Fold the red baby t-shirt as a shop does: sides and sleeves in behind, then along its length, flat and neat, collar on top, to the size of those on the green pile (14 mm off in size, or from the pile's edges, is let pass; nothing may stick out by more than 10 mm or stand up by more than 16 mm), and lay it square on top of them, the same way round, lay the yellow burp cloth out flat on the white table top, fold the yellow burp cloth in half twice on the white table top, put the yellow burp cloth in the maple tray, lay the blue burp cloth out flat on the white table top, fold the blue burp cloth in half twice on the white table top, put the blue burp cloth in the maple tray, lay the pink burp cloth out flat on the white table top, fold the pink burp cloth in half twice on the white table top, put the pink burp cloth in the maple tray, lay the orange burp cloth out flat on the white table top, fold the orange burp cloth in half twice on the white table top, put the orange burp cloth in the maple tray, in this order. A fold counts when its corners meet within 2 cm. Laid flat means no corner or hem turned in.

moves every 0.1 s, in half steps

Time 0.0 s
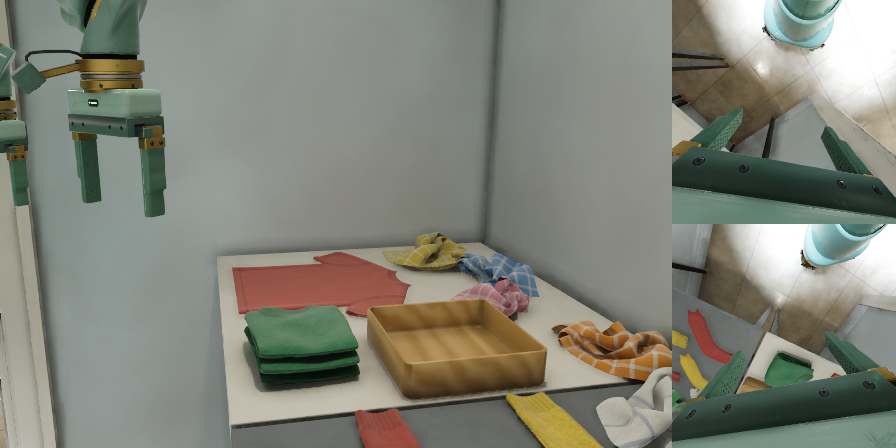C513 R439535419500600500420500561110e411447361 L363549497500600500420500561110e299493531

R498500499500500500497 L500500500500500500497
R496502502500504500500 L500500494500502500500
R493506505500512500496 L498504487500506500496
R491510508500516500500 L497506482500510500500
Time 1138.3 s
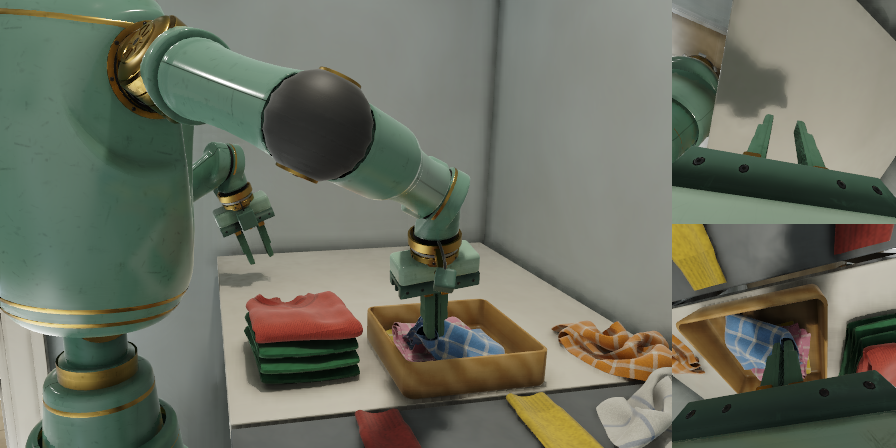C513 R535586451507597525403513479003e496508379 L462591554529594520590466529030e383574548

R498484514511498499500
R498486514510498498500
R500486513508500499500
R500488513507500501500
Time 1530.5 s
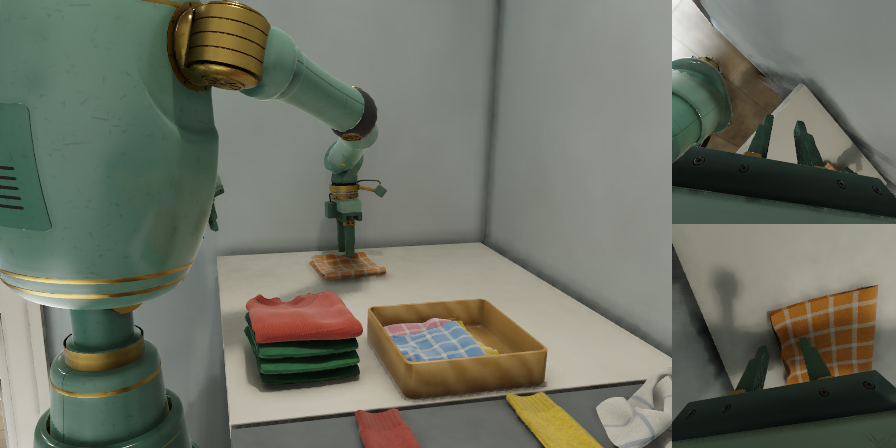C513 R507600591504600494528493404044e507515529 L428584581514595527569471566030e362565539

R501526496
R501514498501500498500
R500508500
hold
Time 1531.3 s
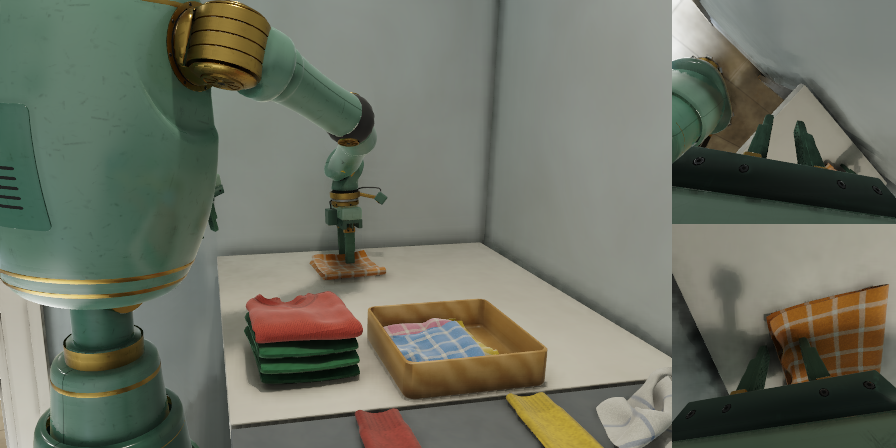C513 R507603591504600495527494404040e506517528 L428584581514595527569471566030e362565539

R501504496500500500496
R501504493500500500495
R501504493500500500496
R501504493500500500496
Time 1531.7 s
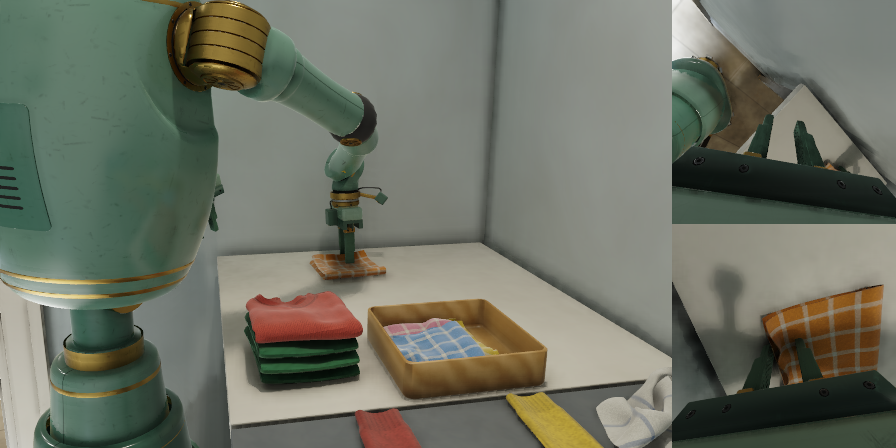C513 R507603590504600495527494404032e507517528 L428584581514595527569471566030e362565539

R502504494500500500496
R502504494
R501504493500500500496
R502504491
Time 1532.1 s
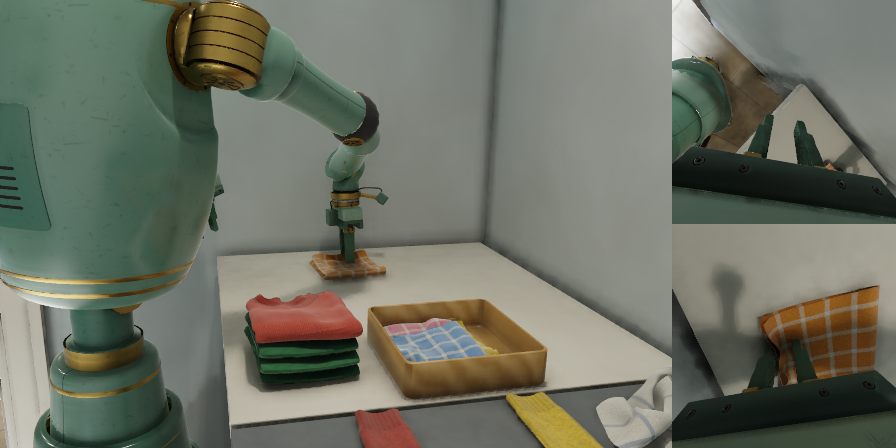C513 R507603589504600495527494404024e508517527 L428584581514595527569471566030e362565539

R502504491500500500496
hold
R502504494500500500496
R502504491
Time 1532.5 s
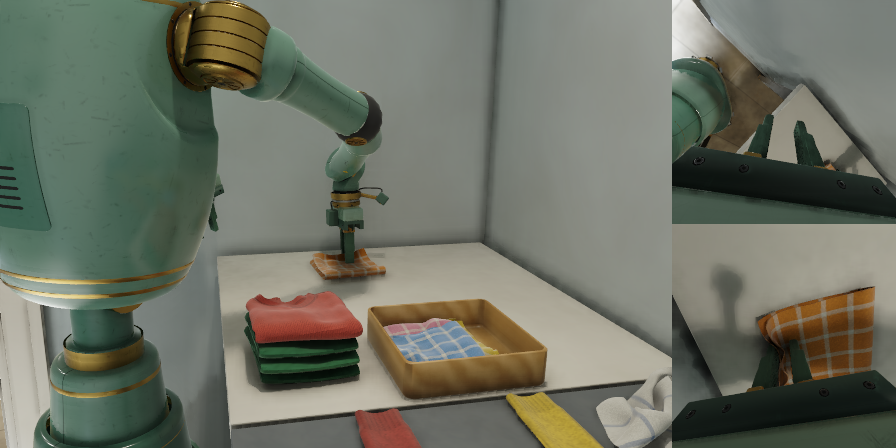C513 R508603588504600495527494404017e510516526 L428584581514595527569471566030e362565539

R502504491500500500496
R504504493
R504506493500500500497
R504504493
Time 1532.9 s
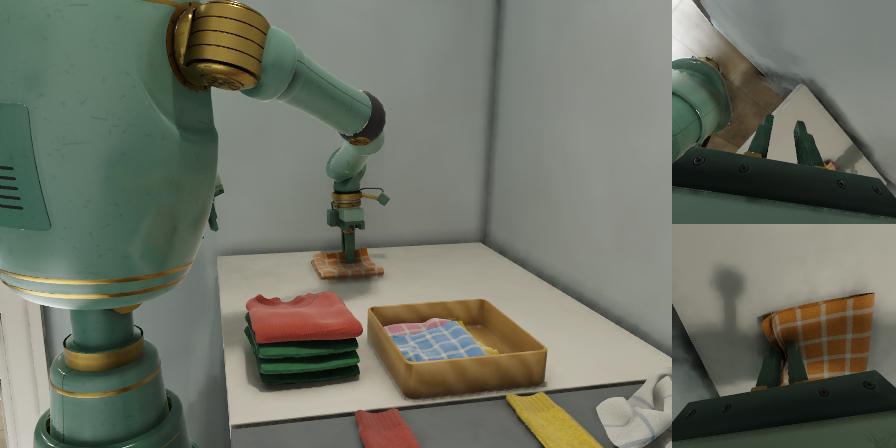C513 R508602587504600495527494404011e511516525 L428584581514595527569471566030e362565539

R502504494500500500497
hold
R500504497498500499497
hold
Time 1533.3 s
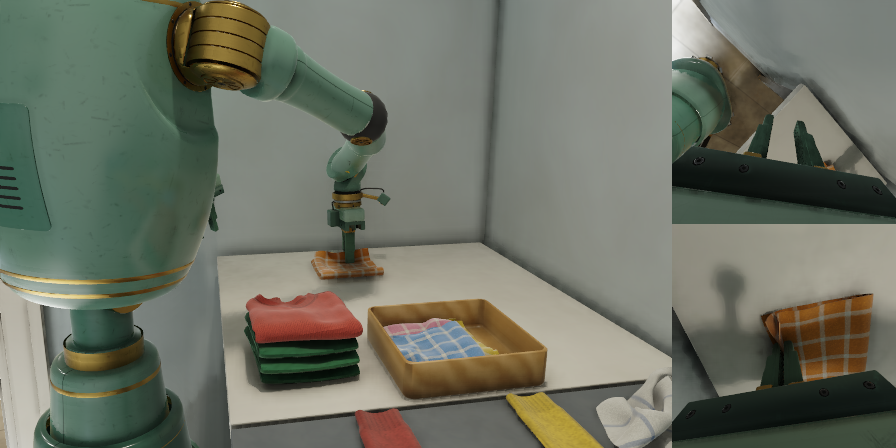C513 R508602586504600495527494404003e511516524 L428584581514595527569471566030e362565539

hold
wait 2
R500504497500500500506
hold
hold
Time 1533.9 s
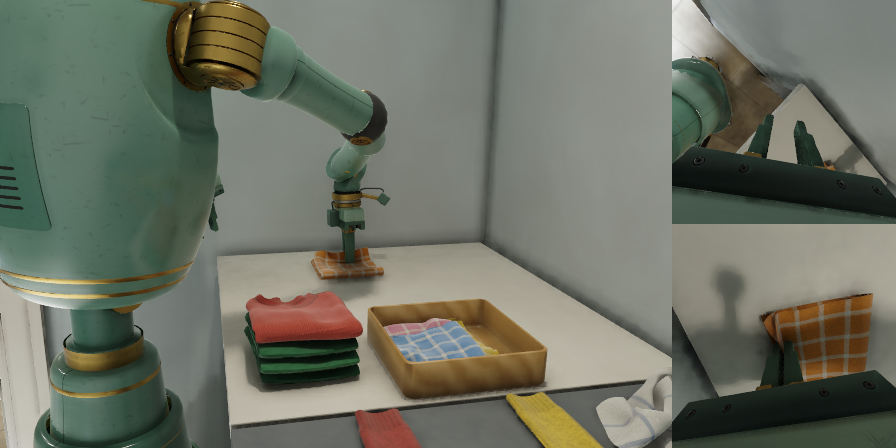C513 R508602586504600495527494404004e512516524 L428584581514595527569471566030e362565539

hold
hold
R500494494
R499482492500498500500
R499470489
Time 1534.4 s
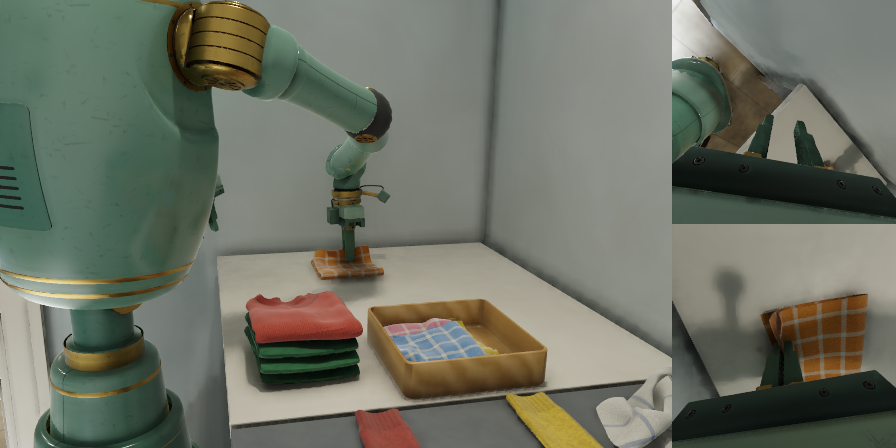C513 R508600585504600495528494404004e513515523 L428584581514595527569471566030e362565539

R498462487500500503500
R497458485503500503500
R499458483
R498460480503500503500
